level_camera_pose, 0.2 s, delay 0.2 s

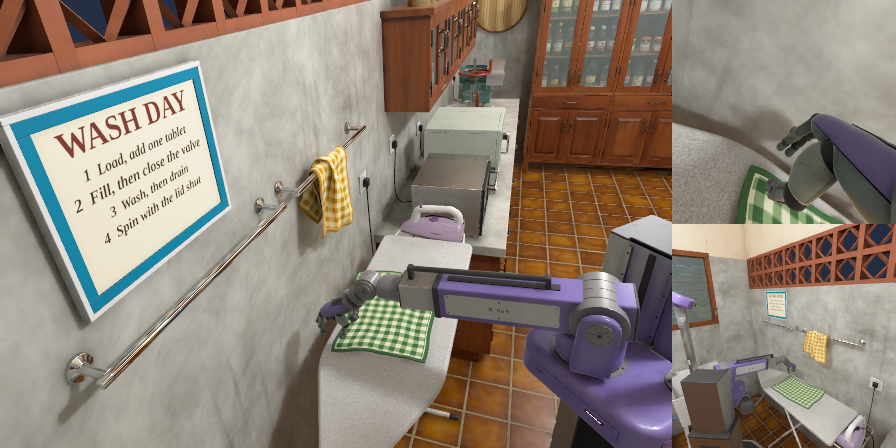R -93 945 1039, -5 100 2, -93 -6 36, 40, tips 15 20 122, 24 75 123, 6 76 123, -8 31 78, -18 32 70. Camera 1879, -4 48 88, 100 9 0
R477736510495600502407494536040t500500500i500500500m500500500r500500500l500500500

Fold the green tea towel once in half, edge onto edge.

R475746511495600502407494536040i500501499r500500499
